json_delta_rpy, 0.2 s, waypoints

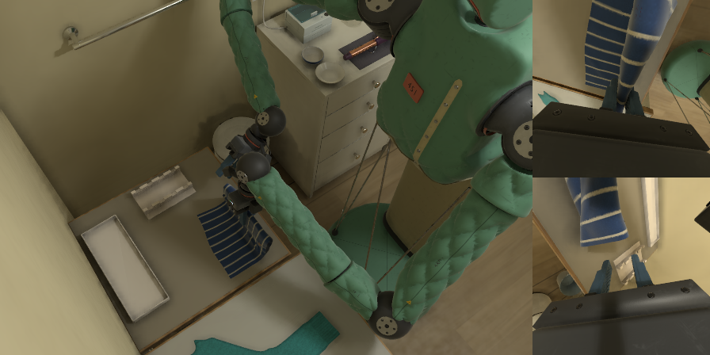R 555 -295 922, 77 1 -64, 64 0 77, 36. L 576 -144 897, 18 9 -98, -98 0 -18, 14. Base. Camera 908 455 2224, -29 -44 -85, -84 55 0

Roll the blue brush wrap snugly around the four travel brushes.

{"right": {"position": {"x": -0.8, "y": -0.5, "z": 0.5}}, "left": {"position": {"x": 2.1, "y": 0.4, "z": 2.7}, "rotation": {"roll": -0.4, "pitch": 8.1, "yaw": 0.0}, "grip": 0.10}}
